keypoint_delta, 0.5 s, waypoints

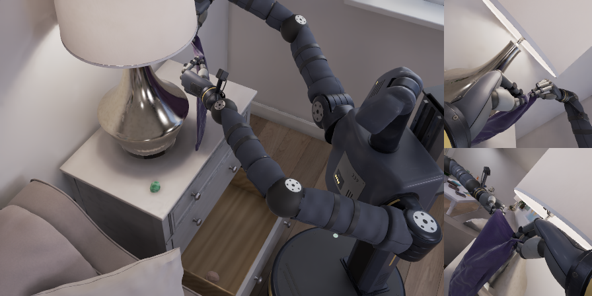R -92 893 1259, -26 81 -53, -36 -59 -72, 0, tips 19 51 120, 28 57 126, 5 39 119, -10 42 56, -22 42 51. L -64 882 1121, 13 9 99, 99 8 -13, 0, tips 14 -39 125, 24 -48 125, 7 -50 126, -10 -43 56, -22 -42 51. Camera 2007, 1 75 66, 100 -1 0

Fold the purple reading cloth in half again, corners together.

R500502494502509515501511513t501521488i492479491m499496497r500500500l500500500 L502508500t505464481i495516492m498518489r500500500l500500500
